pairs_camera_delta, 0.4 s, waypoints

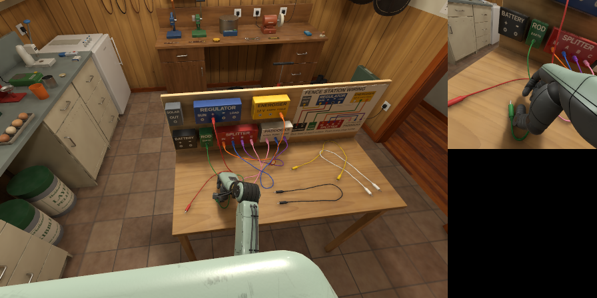R -22 198 910, -31 63 71, -9 -76 64, 12, tips 22 34 129, 23 78 131, 8 53 89, -14 49 79. Base. Head 83 48. Camera 847, 0 -67 -74

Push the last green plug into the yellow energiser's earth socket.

position x=-3 y=+6 z=-1 rotation rx=+0.4 ry=+9.6 rz=+13.0 grip=-1 thumb thumb_x=+0 thumb_y=+0 thumb_z=+0 index index_x=+0 index_y=+0 index_z=+0 middle middle_x=+0 middle_y=+0 middle_z=-1 ring ring_x=+0 ring_y=+0 ring_z=-1
